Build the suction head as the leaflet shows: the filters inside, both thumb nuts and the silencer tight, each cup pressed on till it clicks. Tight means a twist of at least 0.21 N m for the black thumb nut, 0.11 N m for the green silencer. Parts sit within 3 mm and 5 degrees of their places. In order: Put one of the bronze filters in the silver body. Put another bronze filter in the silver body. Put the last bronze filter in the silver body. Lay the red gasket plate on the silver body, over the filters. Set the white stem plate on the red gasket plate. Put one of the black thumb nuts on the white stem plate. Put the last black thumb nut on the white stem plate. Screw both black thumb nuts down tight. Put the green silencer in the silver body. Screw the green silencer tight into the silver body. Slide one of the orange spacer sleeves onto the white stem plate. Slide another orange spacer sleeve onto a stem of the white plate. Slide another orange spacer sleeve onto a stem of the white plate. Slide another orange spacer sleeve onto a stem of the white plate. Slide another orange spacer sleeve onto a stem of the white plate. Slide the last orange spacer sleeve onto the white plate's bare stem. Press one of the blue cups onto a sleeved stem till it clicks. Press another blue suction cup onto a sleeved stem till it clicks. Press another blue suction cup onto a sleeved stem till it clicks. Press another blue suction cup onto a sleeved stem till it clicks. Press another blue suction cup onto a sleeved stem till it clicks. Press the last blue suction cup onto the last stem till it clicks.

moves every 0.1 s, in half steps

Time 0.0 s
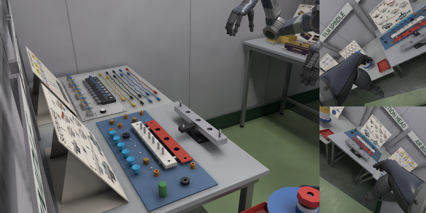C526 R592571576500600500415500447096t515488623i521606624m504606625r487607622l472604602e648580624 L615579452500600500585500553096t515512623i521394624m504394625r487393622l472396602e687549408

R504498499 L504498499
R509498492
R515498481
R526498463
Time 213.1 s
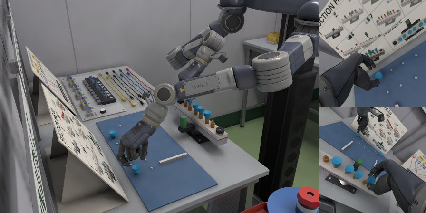C526 R528622517500600500410500457018t515529624i524562626m506562625r490543556l478542551e521604591 L476640440500600501591500543038t515480624i524427625m506427625r490459566l478461560e575567433

L502496502
R500500502
hold
hold
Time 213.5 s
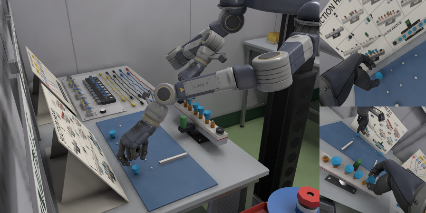C526 R528623517500600500410500457018t515529624i524562626m506562625r490543556l478542551e521604592 L476640440500600501591500543038t515480624i524427625m506427625r490459566l478461560e575567433

R502502502 L502512502
R505506503 L502524502
R505508503 L502532502e495514509
R502506502 L502532502
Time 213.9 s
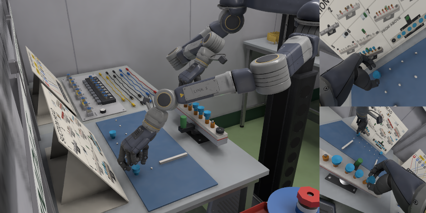C526 R528624517500600500410500457018t515529624i524562626m506562625r490543556l478542551e521605592 L476646440500600501590500543038t515480624i524427625m506427625r490459566l478461560e574569434

R502508502 L502526502
R502508502 L504518501
hold
R502502500 L502500500
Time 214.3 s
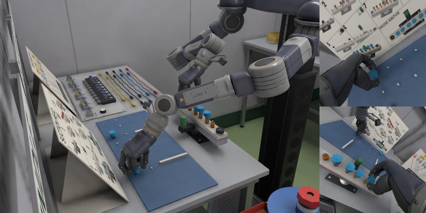C526 R528625517500600500410500457018t515529624i524562626m506562625r490543556l478542551e522606593 L476649440500600501591500543038t515480624i524427625m506427625r490459566l478461560e574571435

hold
hold
R500506502t502516495i498491497m500493497 Lt500495500i500504500m500504500
R502512502t503525491i497486495m500489495r500500501l501499500 Li500510500m500505500
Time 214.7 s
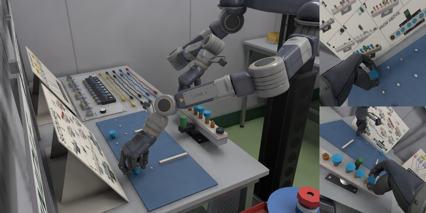C526 R528626517500600500410500457017t516530624i524562625m506562625r490543556l478542551e522606593 L476649440500600501591500543033t515477624i524429625m506429625r490459566l478461560e574571435

R502516502t503532487i497483493m500486493 Lt500495500i500504500
R502520502r499500500 Lt500495500i500505500m500505500
R500520502m500487494r500500499 Lt500496500m500505500
Ri497484494m499486494 Lt500498500i500501500m500501500
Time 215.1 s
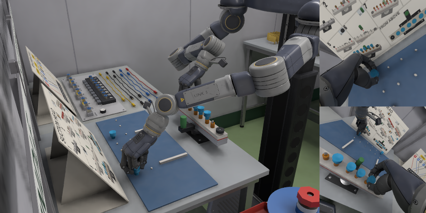C526 R528627517499600499410499457016t516530624i524561625m507561624r490543556l479541551e523606594 L477649440500600501591500543022t515472625i524435625m506435625r490459566l478461560e574571435

R500518502 Lt500493498i499504499m500503499l501500499
Lt501485496i499507498m500506498r500500497l501500497
R500510502 Lt502480493i498510497m500509496
R500502502 Lt502482494r500500497l501500497
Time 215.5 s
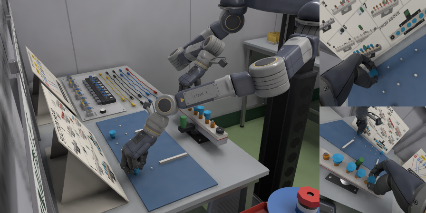C526 R528627516500600500410500457016t516530624i523561625m505561624r490543556l479541551e523607594 L476649440500600501591500543016t515468623i523437625m506437624r490459563l479461557e573572435

R500498502 Lt502485495m499508497r500500497l501500497
R501496504 Lt501487496m499507498
R501494504 Lm500506498r500500497l500500498
Lt501489497i500506499m500504499r500500497l500500498
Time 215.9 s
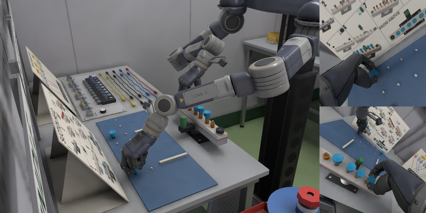C526 R528626517500600501410500456016t516530624i523561625m506561624r490543556l479541551e523606593 L476649440500600501591500543014t515467623i523438624m506439624r490460560l479461554e574571435

Lt501490498i500505499m500503499
Lt500492498i500504499m500502499r500499498l500499498
R500496502t502524492i499488496m500489496 Lt500494498
Rt500508498i500496499m500496499 Lt500493498r499499498l500499499
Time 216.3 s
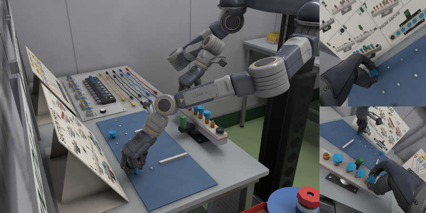C526 R528626517500600501410500457017t516530624i524561625m506562625r490543556l479541551e523606593 L476649440500600501590500543015t515468624i524438625m506438624r490459557l479460552e574571435

R500498502t500499500i500501500m500501500 Lt501491498i499505499m500504499r499499499l500499499
Rt500498500i499502500m500502500
R502496502t500497500i499503500m500503500 L502496502
R502494502t500497500i499504500m500504500e494492501 L507482505r500499499l500499500
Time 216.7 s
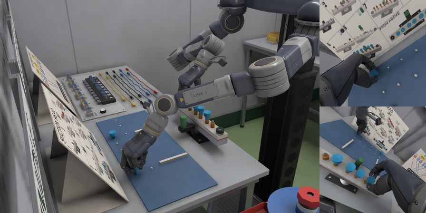C526 R528626517500600500410500457023t516526625i523565626m506564625r490543556l479541551e523606593 L476649440500600501591500543015t515468624i523438625m507438625r490458556l478459551e574571435

R500492502t499492500i500510500m500509500r500499502l500500503 L514464510
R498480502t499494500i500508500r500498506l500499503 L538450522
R490468504r500499504l500498506 L565446538e534452464
R463466506m501502500 L583448547e542450462
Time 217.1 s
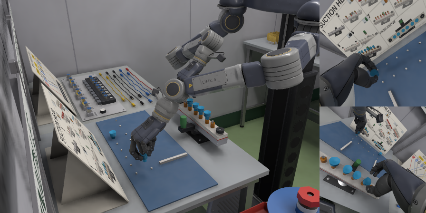C526 R526621517500600500410500457038t515520625i523573626m506573625r490541561l478540556e521604592 L486638446499600500590500543015t515468624i523438625m507438625r490457556l478458551e579563429

R431472510r500500502l500499504 L590456552e545458468
R407484514 L591460556e542466473
R399496513r500500502l501500502 L592464555e537466480
R396506509r500500502 L592466555e534468484
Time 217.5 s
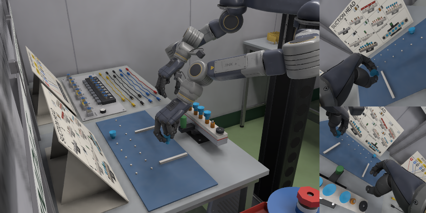C526 R505619519500600501410501457038t515520625i523573626m507573625r490541563l479539559e520600601 L506629457499600500590501543015t515468624i523438625m507438625r490457556l478458551e589555422

R397512501i501500500r500500502 L595470557e530474487
R397516493r500500502 L597472557e527478489
R400522486 L596474555e519480495
R405526475r500499501 L597478557e515484495
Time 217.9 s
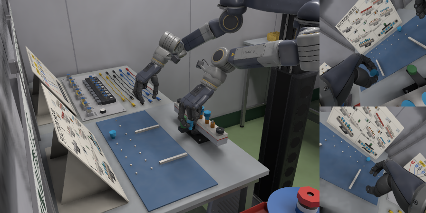C526 R483623518500600501410501457038t515520625i524573626m507573625r490541565l479539560e519597603 L526623469499600500590501543015t515468624i523438625m507438625r490457556l478458551e596549420

R407528467r500499501 L595480557e508488499
R412530458 L583488549e498494502
R416534449 L570494541e490500504
R423538442 L550504530e487506504
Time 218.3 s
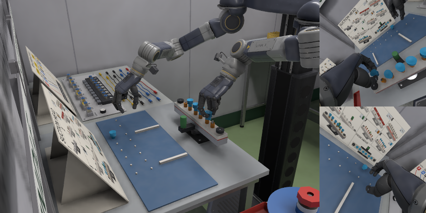C526 R463630508501600501410501457038t515520625i524573626m507573625r490540566l479539560e515594594 L543621479499600501590500543015t515468624i523438625m507438625r490457556l478458551e596548420

R429538441 L529510517
R440536447 L513508508
R456534457
R475528472
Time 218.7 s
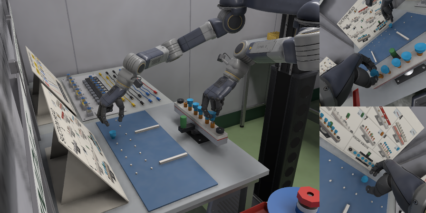C526 R450638498500600501410501457038t515520625i524573626m507573625r490540566l479539560e512591579 L545622480500600501590500543017t515469624i524437626m507437625r490457556l478458551e594549420

R489522484
R497512492
hold
hold
hold
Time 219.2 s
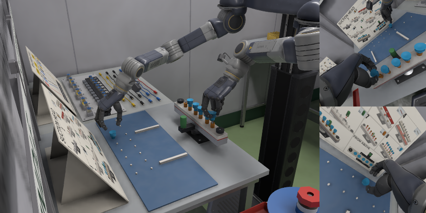C526 R449640496500600500410500457038t515520625i524573626m507573625r490540566l479539560e513592576 L545622480500600501591500543018t515470624i524437626m507437625r490457556l478458551e594549420

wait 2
R504498501 L502500502
hold
L502500502
R502498500
hold
R502500502 L502500502
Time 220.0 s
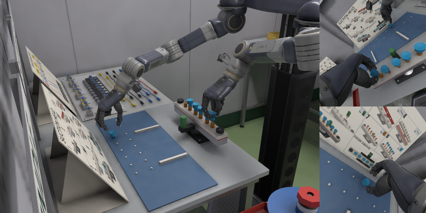C526 R449640496500600501410500457038t515520625i524573626m507573625r490540566l479539560e513592576 L545623480500600501591500543018t515470624i524437626m507437625r490457556l478458551e594549420

R502510502 L502502502
R502522502 L503504504
R504532501 L502506502t502489497m499505498
R504534501 L502508502
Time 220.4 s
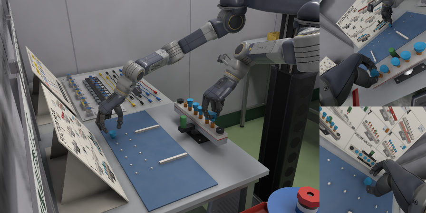C526 R449645496500600501410500457038t515520625i524573626m507573625r490540566l479539560e514594576 L545624481500600501591500543018t515470625i524437626m506437625r490457556l478458551e594550420

R504526501e501504496 L502508502
R502516502 L502508502
R500506502
hold
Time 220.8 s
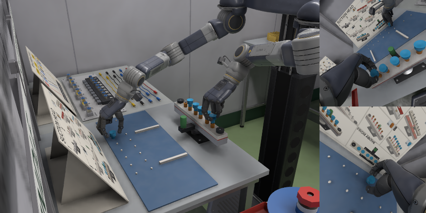C526 R450649496500600501410500457038t515520625i524573626m507573625r490540566l479539560e514594576 L545625481500600501590500543018t515470625i524437626m506437625r490457556l478458551e594551420

L502500502
hold
Rt500505500i500495500m500496500 Lt502485496i499508497m500506498
Rt500506500i500494500m500490500 L502506500t503476491i498513495m500510495r500500501
Rt500506500i500494500m500495500 L502512500t503470488i498516494m500513494
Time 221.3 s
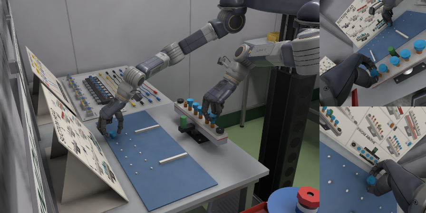C526 R450649496500600501410500457031t515523625i524569626m507569625r490540566l479539560e514595576 L545626481500600501591500542017t515470624i524438625m506438625r490457556l478458551e593552420

Rt500505500i500494500m500495500 L502516502
Rt500503500i500498500m499500500 L502520502t503470487r500499499
Rt500508498i499496499m500495499r500500499l500500499 L502520500m499513495
Rt500503500i500499500m500498500r499500500l500500501 L502518500
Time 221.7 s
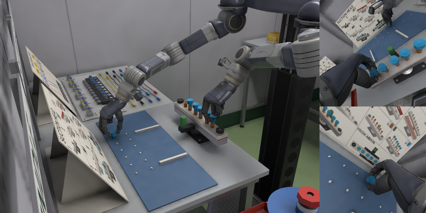C526 R450649496499600500410500457021t515529624i524565625m506565625r490540566l479539559e514594576 L546627481499600500591501542016t515469624i525438625m506438624r490457556l478458551e593553420

Rt500506498i499496499m500498499l500500499 L502518500
Rt501511497i499493498m500495498r500500497l500500498
Rt501513496i499492498m500494498l501500497 L502510500e494496503
Rt501510497i499494498m500495498 L502502500e496490503
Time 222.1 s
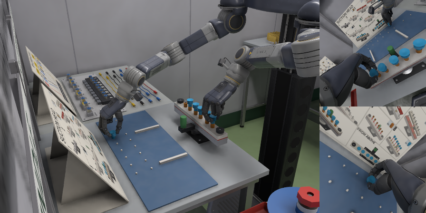C526 R450649496500600500410500457017t515531624i524563625m507563625r490540563l479539558e514594575 L546627481499600501591500542015t515469624i525438625m505438624r490457556l478458551e593552420

Rr500500497l501501497 L502498500e500494500
Rt501508498i499495499 L502494500e502496500
R502498502m499497499r500500497l500500498 Le502498500
Rr500501497l500500498
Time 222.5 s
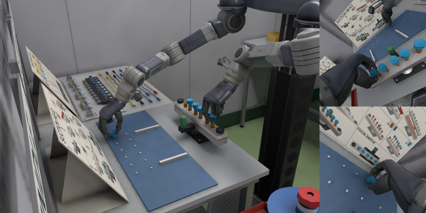C526 R450649496500600501410500457016t515531624i523562625m506563624r490540560l479540555e514594576 L546627481500600501591500542016t515469624i525438625m505438624r490457556l478458551e593551421

Rt501507499i500496499l500500498
Rt500505499i500497499m500498500r500501498l500501498 L502496500
R504496501t500506499 Lt502477492i497511496m501510496
R507482503t501508498i499495499m500497499r500501499l500501499 Lt501492498i499504499m500504499
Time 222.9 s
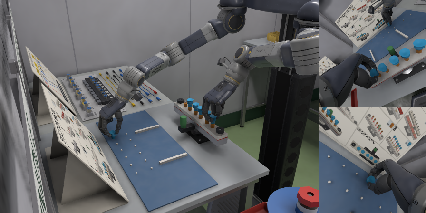C526 R450649496500600500410500457016t515531624i524562625m506563625r490541558l479541552e514594576 L546626481500600501591500542016t515469624i525438625m505438625r490457556l478458551e593551421

R515464506t501509497r499501499l500501499 L502498500t500501500i500499500m500499500
R541450515t501510497i499493498m500495498 Lt500502500i501498500m499498500
R569446527r500501499l500501499 L502496500t500502500i500497500m500496500
R587450536e508512558 L502494502t500503500i500496500m500496500
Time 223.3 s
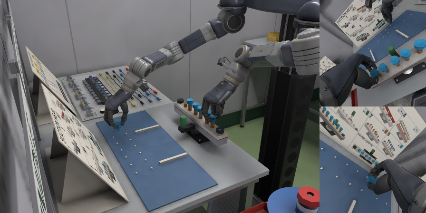C526 R458639499499600500410499457015t515532624i524562625m506562625r490542557l478542551e514595583 L546626480500600501590500543022t515473624i525436625m505436625r490457556l478458551e593551420

R596456539r500501499e509512555 L502492502t500508500i499491500m500492500r500502503l501502502
R600460538e514514546 L502482500m501493500r500501503l501503503
R600464538e515516540 L498468490t500505500r500502506l500502506
R602466540e516514536 L489462461t500501500r500501504l500500504
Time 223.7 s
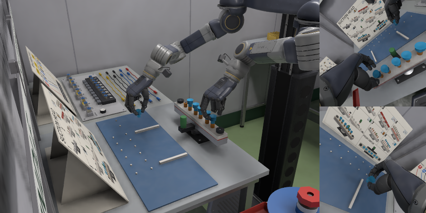C526 R479630507499600500410499457015t515532624i524561625m506562625r490543556l478542551e517599595 L545622479500600501590500543037t515480624i524427625m506428625r490458560l479461554e596548420

R604470539e515514530 L481464434l501500503
R604472539e516514524 L476474415r500500502l501500502e593506472
R604474539e513514518 L472488405r500500502e587526475
R604478537e512512512 L472502403r500500502l500500502e571516486
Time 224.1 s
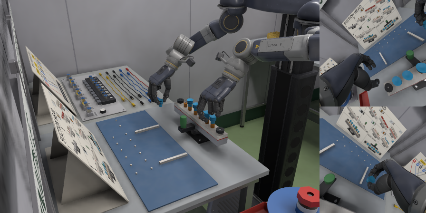C526 R501624516499600500410499457015t515532624i524561625m506562625r490543556l478542551e521602601 L540617462500600501590499543038t515480624i524427625m506427625r490459563l479461558e614547415

R602482538e511512506 L470510408r500500502e550506494
R589488536e510514500 L475516423
R574496530e508512499 L482520440
R554504521 L490522463r500501501
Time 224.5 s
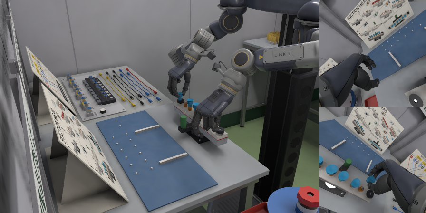C526 R520621523499600500410499457015t515532624i524561625m506562625r490543556l478542551e524605602 L534620445500600501591499542038t515480624i524427625m506427625r490459565l479461559e622549413

R533508513 L497520482
R515508506 L499512496
R507504503 L500502500
R502500502
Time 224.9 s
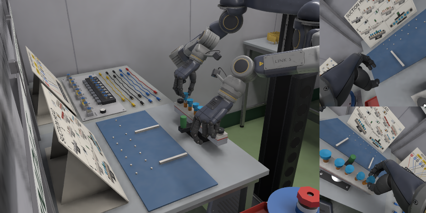C526 R524622525500600500410500457016t515531624i524562625m506562625r490543556l478542551e525606602 L533623442500600501591500542038t515480624i524427625m506427625r490460566l479461559e623551413

hold
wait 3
R500500502
L501498504
R501500504
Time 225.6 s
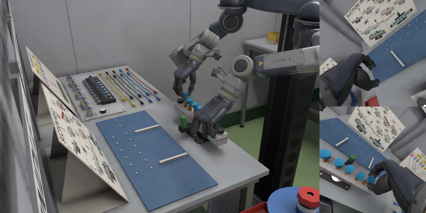C526 R524622525500600501410500457018t515530624i524562625m506563625r490543556l478542551e525606602 L533623442500600501590500543038t515480624i524427625m506427625r490460566l479461559e623551413

L502498502
hold
hold
R502502502
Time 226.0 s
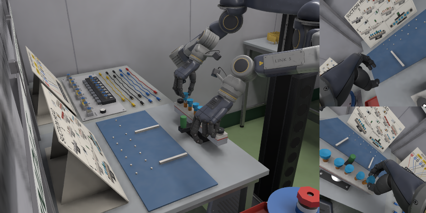C526 R524623525500600500410500457018t515530624i524562625m506563625r490543556l478542551e525606602 L533623442500600501591500543038t515480624i524427625m506427625r490460566l479461559e623551413

R503506504
R503508504
R502508502
R500508502
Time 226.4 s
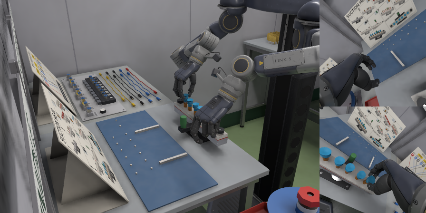C526 R525624525500600500410500457018t515530624i524562625m506563625r490543556l478542551e526607603 L533623442500600501591500543038t515480624i524427625m506427625r490460566l479461559e623551413

R500508502t503512497
R500506502
L500498502
hold
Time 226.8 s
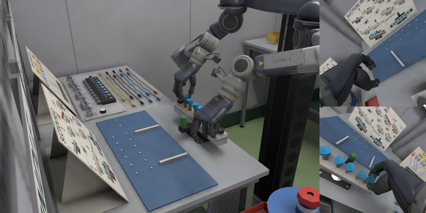C526 R524625525500600500410500457018t516529624i524562625m506562625r490543556l478542551e527607604 L533623442500600501590500543038t515480624i524427625m506427625r490460566l479461559e623551413

hold
R502506502t501516496i498491498m500494498
R502512502t502525492i497487496m500490496r500500501l501499501
R500516502t503531488i497483494m499487494
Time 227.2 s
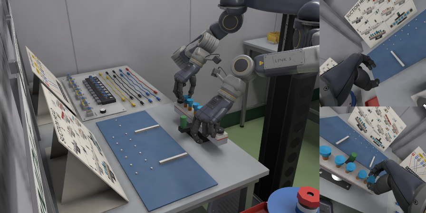C526 R525626525499600500410499457017t516530624i524562626m506562625r490543556l478542551e527608605 L533623442500600501591500543038t515480624i524427625m506427625r490460566l479461559e623551413

R500520502
R500522502t503531487m500487494r500501499l500500499
Ri497484494
hold
hold
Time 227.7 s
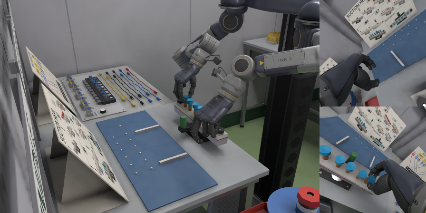C526 R525627525499600499410499457016t516530624i524561625m506561624r490543556l478541551e528608605 L533623442500600501591500543038t515480624i524427625m506427625r490460566l479461559e623551413

R500510502
R500502502
R500498502
R501496504
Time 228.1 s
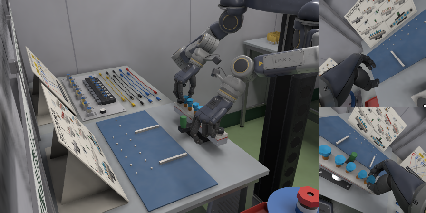C526 R524627525500600500410500457016t516530624i524561625m507561624r490543556l478541551e528608605 L533623442500600501591500543038t515480624i524427625m506427625r490460566l479461559e623551413

R501496504
hold
R500496502
hold
Rt502524491i497488496m499490496
R500498502t500508498i499496499m500497499
Rt500499500i500501500m500501500
Rt500498500i500502500m500502500
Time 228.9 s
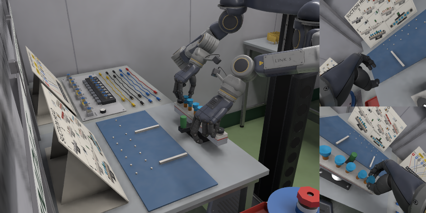C526 R524626525500600500410500457019t516529625i524563626m507562624r490543556l478541551e528608605 L533623442500600501591500543038t515480624i524427625m506427625r490460566l479461559e623551413

Rt500497500i500503500m500503500
R502496502t500497500i500504500m500504500
R502492502t499489500i500512500m500512501r500498503l500500503
R501480504t499483500i500519500m500520501r500499503l500499503
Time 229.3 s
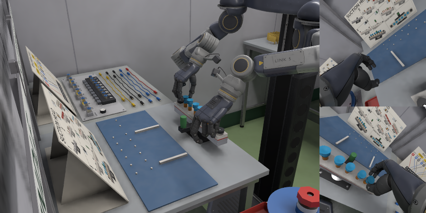C526 R524625525500600500410500457030t516523625i524569626m507568625r490543556l478541551e527608604 L533623442500600501591500543038t515480624i524427625m506427625r490460566l479461559e623551413

R495466507m500516501r500498506l501498506e483484495
R473456523m500509500r500499503l500499504e484476513
R452452539i499503500l500500503e494476536
R438458551r500500502l500500502e509480555
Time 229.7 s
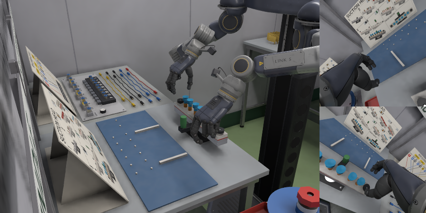C526 R518617529500600500410500457060t515509625i524584626m507584625r490541561l478540557e525604607 L533623442500600501591500543038t515480624i524427625m506427625r490460566l479461559e623551413

R429468559
R425480561
R426490557r500500502l501500501
R435500549
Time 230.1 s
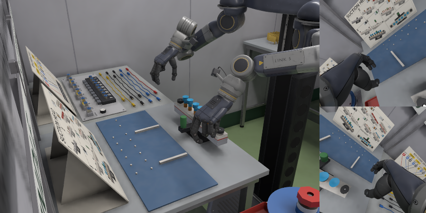C526 R502612542500600500410500457061t515509624i524585626m507584625r490541564l478539558e531602620 L533623442500600501591500543038t515480624i524427625m506427625r490460566l479461559e623551413

R450508539r500500502e528500534
R470516525l500500501
R486516514r500499501
R495510507
